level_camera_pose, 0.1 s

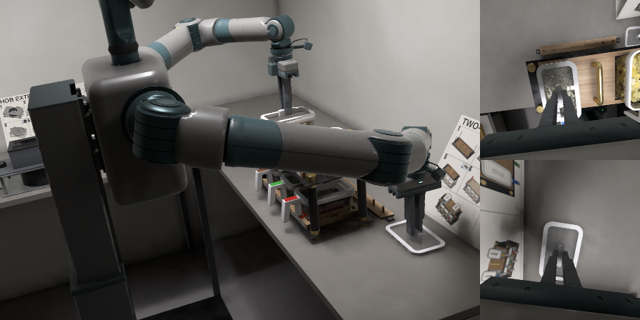R 376 792 1252, 0 100 0, -96 0 -28, 13. L 83 538 1625, -1 100 0, 33 0 -94, 13. Base. Camera 820, -5 39 92, 99 12 0
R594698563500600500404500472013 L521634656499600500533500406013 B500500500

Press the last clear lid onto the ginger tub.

R594699563500600500404500472001 L521637656499600499533500406000
